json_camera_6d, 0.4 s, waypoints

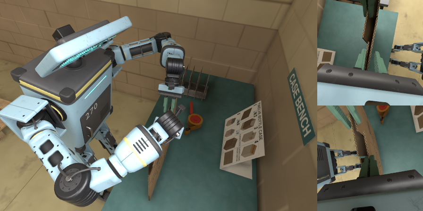R 34 109 783, 0 23 97, 93 36 -9, 3. L 47 23 862, -10 96 27, -94 -18 29, 23. Base. Camera 1070, 4 -70 -72
{"right": {"position": [0.034, 0.109, 0.783], "rotation": [0.373, -0.903, 0.212, 0.928, 0.362, -0.090], "gripper": 0.003}, "left": {"position": [0.047, 0.023, 0.862], "rotation": [-0.328, 0.229, -0.917, -0.939, -0.183, 0.290], "gripper": 0.023}, "base": [0.000, 0.000, 0.000]}

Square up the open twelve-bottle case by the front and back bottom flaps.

{"right": {"position": [0.034, 0.108, 0.783], "rotation": [0.377, -0.902, 0.209, 0.926, 0.368, -0.085], "gripper": 0.000}, "left": {"position": [0.043, 0.021, 0.861], "rotation": [-0.315, 0.233, -0.920, -0.941, -0.206, 0.270], "gripper": 0.022}, "base": [0.000, 0.000, 0.000]}
